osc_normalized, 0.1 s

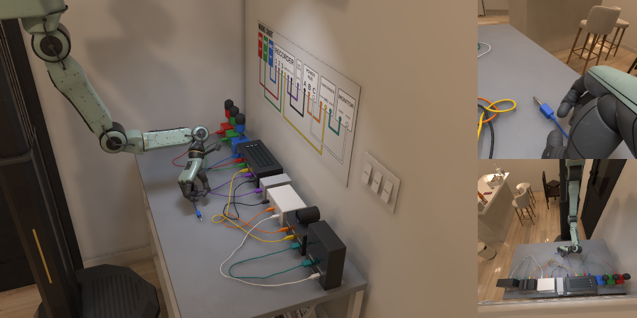R 506 -160 841, 20 -37 -91, -85 -53 3, 12, tips 22 34 129, 24 79 131, 8 52 90, -13 49 80. Base. Camera 211 -1566 1894, 26 81 -52, 95 -32 -1

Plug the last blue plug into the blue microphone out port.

[-0.022, -0.040, -0.009, 0.006, 0.007, -0.097, 0.79, 0.000, 0.000, 0.000, 0.000, 0.000, 0.000, 0.000, 0.000, 0.000, 0.000, 0.000, 0.000, 0.000, 0.000, 0.000]
